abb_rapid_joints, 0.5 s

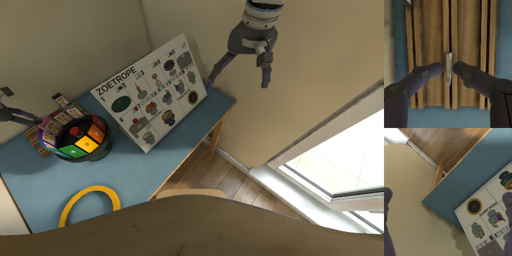R joints 124 9 -102 89 -84 32 78, 392 -118 1043, 0 0 -100, 0 100 0, 126, tips 0 -74 146, 0 74 147. L joints 92 67 -120 50 -50 31 138, 420 617 826, 30 -17 -94, -58 -81 -4, 10, tips 0 14 146, 0 -13 147. Torso joints 476. Base. Camera 91 3 1328, 50 0 -86, 0 -100 0
T_ROB_R: MoveAbsJ [124.2,8.8,-102.4,88.5,-84.1,32.3,77.8], vmax, fine, tool0;
T_ROB_R: g_MoveTo 126.1;
T_ROB_R: Set_thumb [0.0,-74.4,146.1];
T_ROB_R: Set_index [0.0,73.7,146.7];
T_ROB_L: MoveAbsJ [92.4,66.9,-119.6,50.2,-49.7,31.1,138.0], vmax, fine, tool0;
T_ROB_L: g_MoveTo 10.2;
T_ROB_L: Set_thumb [0.0,13.7,145.5];
T_ROB_L: Set_index [0.0,-13.1,146.6];
Set_torso [475.9];
Set_base [0.0,0.0,0.0];

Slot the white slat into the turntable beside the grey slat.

T_ROB_R: Set_index [0.0,73.6,146.8];
T_ROB_L: MoveAbsJ [91.6,67.0,-119.2,50.3,-49.0,30.9,138.3], vmax, fine, tool0;
T_ROB_L: g_MoveTo 0.0;
T_ROB_L: Set_thumb [0.0,6.4,146.1];
T_ROB_L: Set_index [0.0,-5.5,146.6];
